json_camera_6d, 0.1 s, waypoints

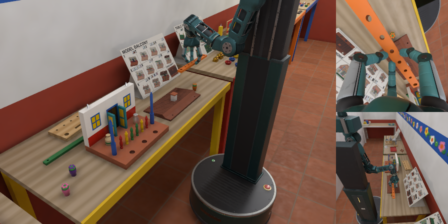R 137 -293 1583, 5 86 50, -9 50 -86, 26, tips 0 -19 149, 25 14 153, -15 8 149. Base. Camera 774, 0 -85 -53
{"arm": {"position": [0.137, -0.293, 1.583], "rotation": [0.995, 0.005, -0.100, -0.089, 0.502, -0.860], "gripper": 0.026, "thumb": [0.000, -0.019, 0.149], "index": [0.025, 0.014, 0.153], "middle": [-0.015, 0.008, 0.149]}, "base": [0.000, 0.000, 0.000]}

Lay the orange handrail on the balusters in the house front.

{"arm": {"position": [0.171, -0.294, 1.535], "rotation": [0.998, 0.033, -0.052, -0.061, 0.523, -0.850], "gripper": 0.010, "thumb": [0.000, -0.017, 0.148], "index": [0.009, 0.004, 0.146], "middle": [-0.010, 0.005, 0.146]}, "base": [0.000, 0.000, -0.001]}
